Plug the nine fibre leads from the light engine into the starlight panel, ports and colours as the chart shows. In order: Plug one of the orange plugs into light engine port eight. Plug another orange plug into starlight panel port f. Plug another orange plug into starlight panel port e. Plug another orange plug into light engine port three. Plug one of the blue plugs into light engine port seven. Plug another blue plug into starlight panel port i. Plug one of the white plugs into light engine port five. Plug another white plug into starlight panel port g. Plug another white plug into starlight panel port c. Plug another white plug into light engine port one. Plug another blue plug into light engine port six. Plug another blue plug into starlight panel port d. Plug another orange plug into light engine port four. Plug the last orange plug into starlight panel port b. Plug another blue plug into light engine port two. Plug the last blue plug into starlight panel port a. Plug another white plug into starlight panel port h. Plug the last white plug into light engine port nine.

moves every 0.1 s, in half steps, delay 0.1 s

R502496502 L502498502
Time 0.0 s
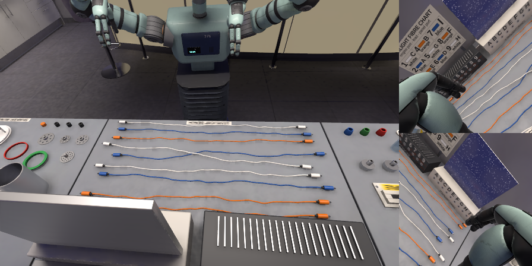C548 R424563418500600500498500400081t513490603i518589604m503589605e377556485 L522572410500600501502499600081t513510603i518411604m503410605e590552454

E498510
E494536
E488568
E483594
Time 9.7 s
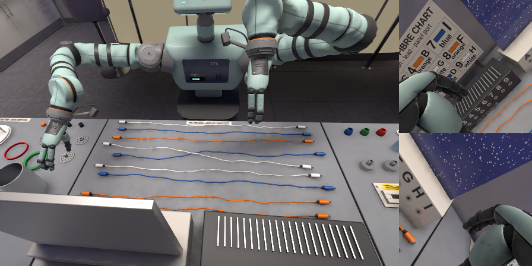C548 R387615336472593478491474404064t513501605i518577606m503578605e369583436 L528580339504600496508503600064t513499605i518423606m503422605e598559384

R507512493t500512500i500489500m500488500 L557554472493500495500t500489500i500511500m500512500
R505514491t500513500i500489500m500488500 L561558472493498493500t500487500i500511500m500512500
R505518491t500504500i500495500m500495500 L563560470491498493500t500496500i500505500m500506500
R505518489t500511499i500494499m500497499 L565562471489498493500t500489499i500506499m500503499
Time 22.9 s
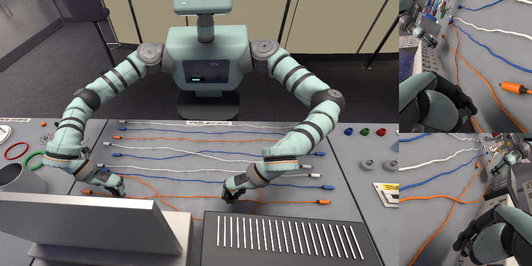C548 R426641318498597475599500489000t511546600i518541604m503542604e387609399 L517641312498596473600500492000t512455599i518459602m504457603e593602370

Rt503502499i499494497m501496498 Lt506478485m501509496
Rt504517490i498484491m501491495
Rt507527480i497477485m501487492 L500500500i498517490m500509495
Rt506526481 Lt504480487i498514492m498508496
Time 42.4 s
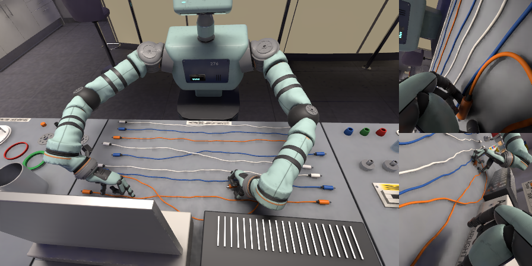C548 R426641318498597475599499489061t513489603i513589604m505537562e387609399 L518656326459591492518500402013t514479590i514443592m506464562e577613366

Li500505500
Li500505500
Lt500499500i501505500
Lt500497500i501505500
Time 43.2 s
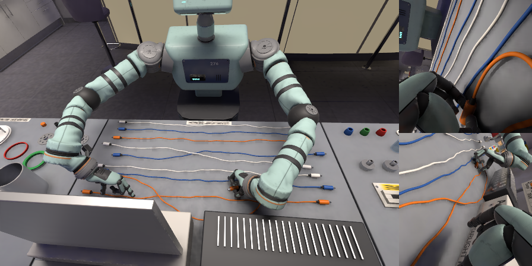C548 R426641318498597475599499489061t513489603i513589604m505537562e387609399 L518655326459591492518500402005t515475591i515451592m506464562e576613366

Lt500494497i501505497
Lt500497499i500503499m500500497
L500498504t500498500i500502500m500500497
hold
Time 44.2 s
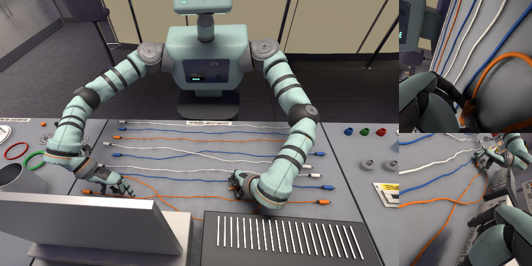C548 R426641318498597475599499489061t513489603i513589604m505537562e387609399 L518656326459591492518500402004t515474590i515452591m506463555e576613366

Lm500499498
Lt501494498i501506498
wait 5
L502496502
L502492502
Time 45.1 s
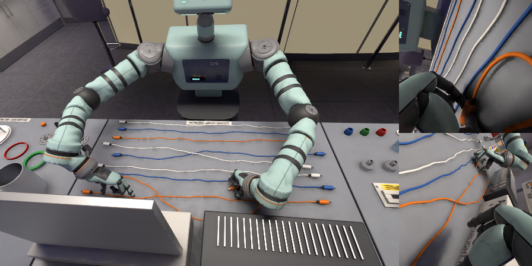C548 R426641318498597475599499489061t513489603i513589604m505537562e387609399 L518655326459591492518500402004t515474590i516452591m506462553e577613366

L502488502t500495498i500505498
L500484502t500497499i500503499
Li500502499m500500501
Lm500500502
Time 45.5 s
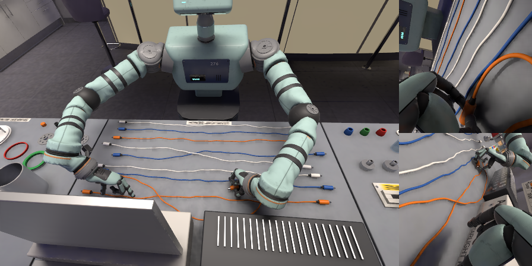C548 R426641318498597475599499489061t513489603i513589604m505537562e387609399 L518653326459591492518500402004t515474590i515452592m506462553e577612366

hold
Lm500500502
L502496504
hold
hold
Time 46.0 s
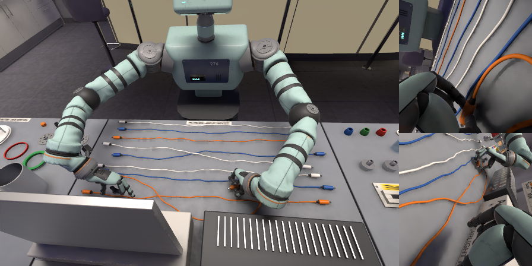C548 R426641318498597475599499489061t513489603i513589604m505537562e387609399 L518653326459591492518500402004t515474590i515451592m506463556e577612366

hold
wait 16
L500492502500494500500
L500484502500488500500
L502480502500486500500t500498500i501504498
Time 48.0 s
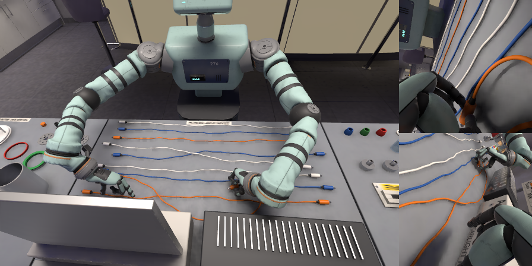C548 R426641318498597475599499489061t513489603i513589604m505537562e387609399 L518652326459591490523500403004t515474590i515451592m506463556e578612366

L502478502500484500500
L500476502500482500500
L500476502500480500500
L502478502500478500500
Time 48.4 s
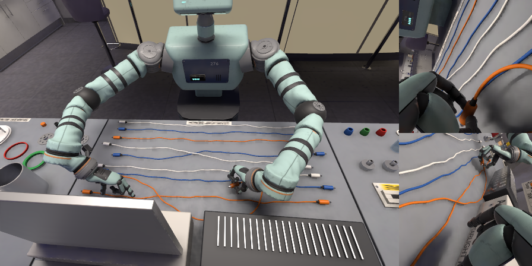C548 R426641318498597475599499489061t513489603i513589604m505537562e387609399 L518648325461591485536500407005t515475591i516452592m506463556e583611367

L500482502500478500500
L500486502500476502500
L500490500500474502500
L502492498500474500500t501496498
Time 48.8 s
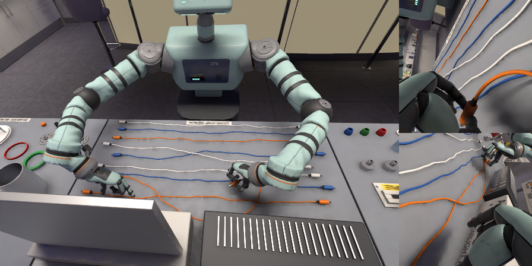C548 R426641318498597475599499489061t513489603i513589604m505537562e387609399 L518645325465591478553500415005t515475591i516452592m506463556e588611369

L500494496502472500500
L497496494502472500500
L497496492500472500500
L497496490498470502500
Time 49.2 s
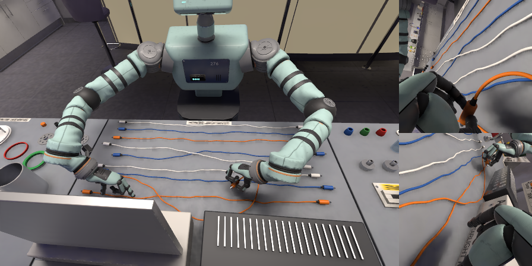C548 R426641318498597475599499489061t513489603i513589604m505537562e387609399 L517645323471591472570500429005t515475591i516452592m506463556e591611371

L497498488500470502500
L497496486500472500500
L496496484500472500500e502492500
L494496484500472500500
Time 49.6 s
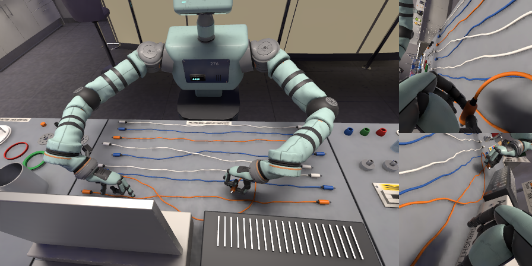C548 R426641318498597475599500489061t513489603i513589604m505537562e387609399 L516645319478591466584500446005t515475591i516452592m506463556e593611372

L494496482500474500500
L496496482498476500500i500502499
L496498482498476500500
L496498482500478500500
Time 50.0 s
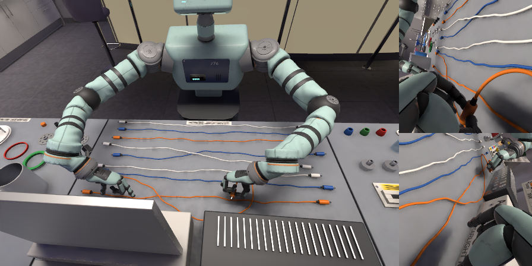C548 R426641318498597475599500489061t513489603i513589604m505537562e387609399 L515645314485591462593500464005t515474591i515452592m506463556e593610372

L496498482500480500500
L496500480500484500500
L496502478500486500500
L496502476498486500500
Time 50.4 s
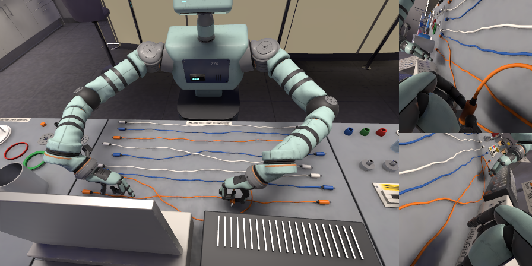C548 R426641318498597475599500489061t513489603i513589604m505537562e387609399 L514645309490592461597500476005t515474590i515452592m506463556e591610371

L498502478498488500500
L499500490500492500500
hold
L500496502498500500500
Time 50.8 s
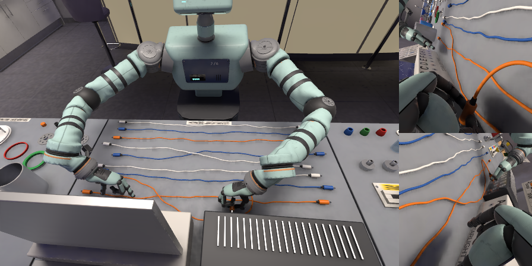C548 R426641318498597475599500489061t513489603i513589604m505537562e387609399 L514646306493592460598500483005t515474590i515452592m506463556e589610370

L502496502
hold
hold
L500496498504498500500
L499496494506496497500
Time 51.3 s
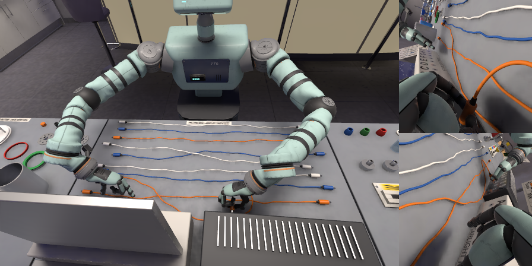C548 R426641318498597475599500489061t513489603i513589604m505537562e387609399 L514646306493591460598500483005t515474590i515452592m506463556e589610370

L499496494506496497500
L501498494506496499500
L502496496504496500500
hold
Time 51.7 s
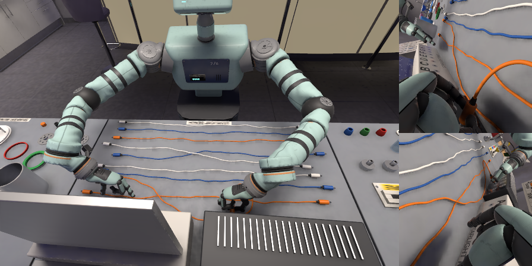C548 R426641318498597475599499489061t513489603i513589604m505537562e387609399 L514646304495593465599500486005t515474590i515452592m506463556e586609368

hold
hold
hold
L500498502
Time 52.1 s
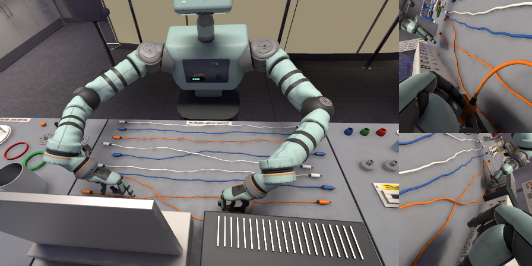C548 R426641318498597475599500489061t513489603i513589604m505537562e387609399 L514646304495593465599500486005t515474590i515452592m506463556e586608368

L500498500
L502496498
L502496498
L500496498
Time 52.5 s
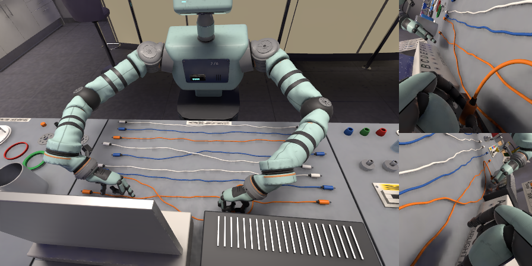C548 R426641318498597475599500489061t513489603i513589604m505537562e387609399 L514646303495593465599500486005t515474590i515452592m506463556e586609368

L500496498
L502498498
L502498498
L502498498
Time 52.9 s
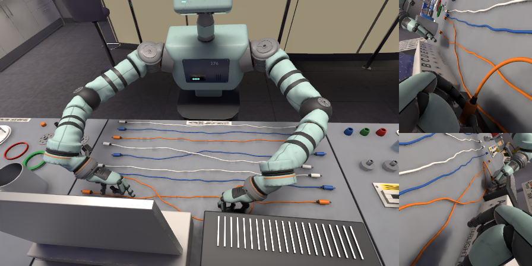C548 R426641318498597475599499489061t513489603i513589604m505537562e387609399 L514646302495593465599500486004t516474590i515452592m506463556e585609368

L500498496i501504498
L500496496t500496499
L502496504t499497499i500503498m500500499
L503498506i500502499
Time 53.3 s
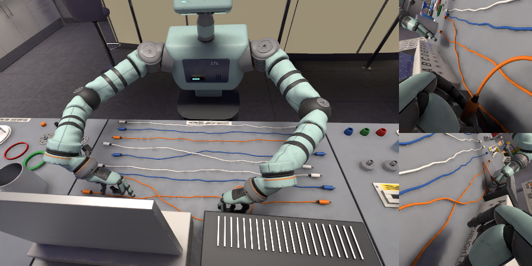C548 R426641318498597475599499489061t513489603i513589604m505537562e387609399 L514646302495593465599500486004t516474590i516452591m506463556e585609368

Lm500501500
hold
hold
hold
Li501504498
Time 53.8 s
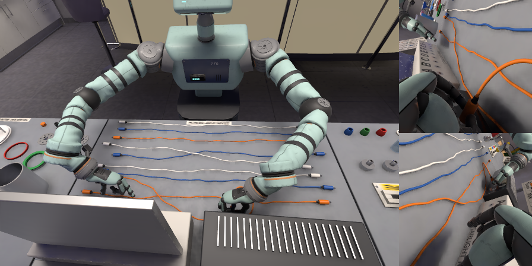C548 R426641318498597475599500489061t513489603i513589604m505537562e387609399 L514646302495593465599500486004t515474590i515452591m506463556e585609368

Lt500495499i501505498m500499499
Lt500495498m500499498
Lt500494498i501505498
hold
Lm500500499
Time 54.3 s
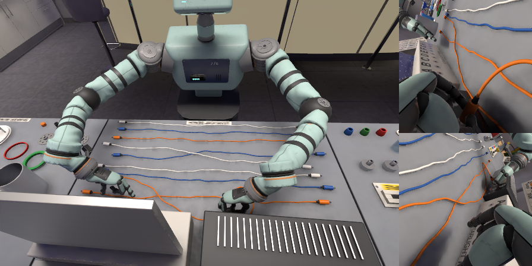C548 R426641318498597475599500489061t513489603i513589604m505537562e387609399 L514646302495593465599500486004t515474590i516452592m506462553e585609368

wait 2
L500496502502502500500
L500494502506502499500
L500494502508500499500
L500496502508500499500
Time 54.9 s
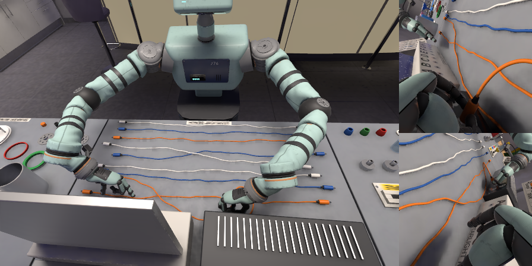C548 R426641318498597475599500489061t513489603i513589604m505537562e387609399 L514646302495595468599500485004t515474590i516452592m506462553e583608367

L500496502506500499500
L500496502504502500500
L500496502504502500500
hold
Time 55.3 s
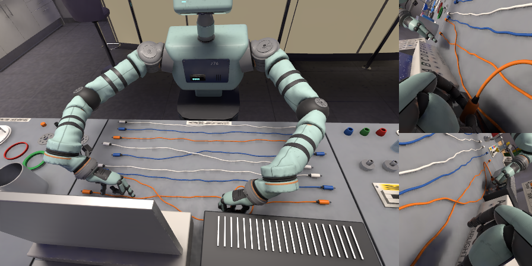C548 R426641318498597475599500489061t513489603i513589604m505537562e387609399 L514646302495596472599500484004t515474590i516452592m506462553e581608366

L500496504
hold
hold
hold
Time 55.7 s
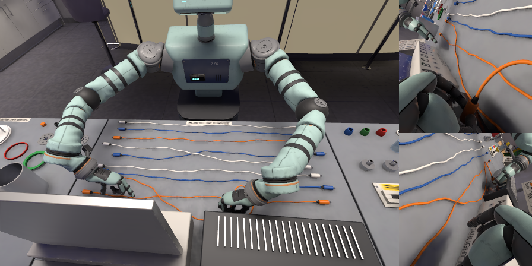C548 R426641318498597475599500489061t513489603i513589604m505537562e387609399 L514646302496596473599500484004t515474591i516452592m506462553e581607366

L500496502
L500496500
L500496498
Li501506497
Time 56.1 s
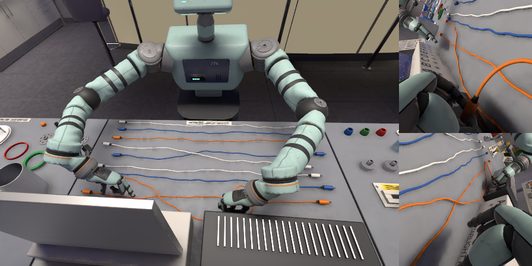C548 R426641318498597475599500489061t513489603i513589604m505537562e387609399 L514646302496596473599500484004t516474591i516452592m506462553e581607366

L502498498t500492497i501507496
L502498496t500491496i501508495
L502498496t500490496i501509495
L500498502t500489495i502510494
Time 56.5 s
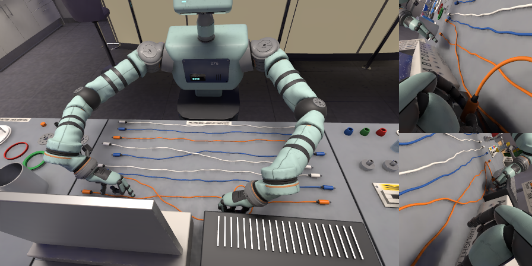C548 R426641318498597475599499489061t513489603i513589604m505537562e387609399 L514646301496596473599500484003t516473590i515453592m506462553e580607366

Lt500488495i502511494
hold
L502496502i502511493
hold
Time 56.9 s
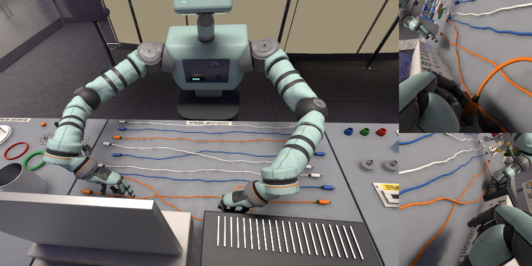C548 R426641318498597475599500489061t513489603i513589604m505537562e387609399 L514646301496596473599500484003t516473591i518453592m506462553e580607366

hold
hold
hold
hold
